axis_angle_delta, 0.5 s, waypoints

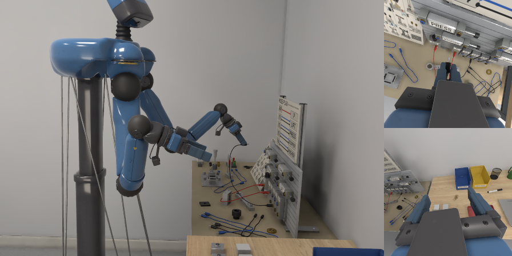R 377 -468 498, 92 13 -37, 14 -99 0, 94. L 615 412 354, 60 9 -80, 15 -99 0, 14. Base. Camera 342 -1674 785, -1 99 -17, 100 1 3

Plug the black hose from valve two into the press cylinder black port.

right position: 0.0 0.0 0.0
left position: 8.7 0.3 0.1; rotation: -0.05 0.44 -0.90 9.5; gripper: 0.0
base: 0.0 0.0 0.0
